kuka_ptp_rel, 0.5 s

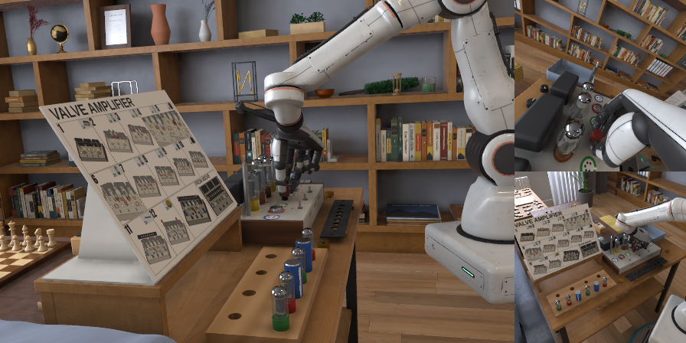R joints 12 9 113 -65 83 109, 496 -246 876, 15 -10 -98, -54 -84 0, 16, tips 20 44 176, 33 82 177, 9 80 177, -14 57 90, -30 56 81. Torso joints 377. Base. Camera 700 1028 1178, -10 -98 -20, -99 12 -6

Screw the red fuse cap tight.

PTP_REL {A1 0.70, A2 8.43, A3 -11.17, A4 0.77, A5 17.49, A6 6.55}
GRIP(0.1)
SET_thumb({thumb_x 0.8, thumb_y 1.0, thumb_z 0.6})
SET_middle({middle_x 0.2, middle_y -1.6, middle_z 0.3})
SET_ring({ring_x 0.4, ring_y 1.7, ring_z -7.5})
SET_little({little_x -0.8, little_y 1.4, little_z -5.6})
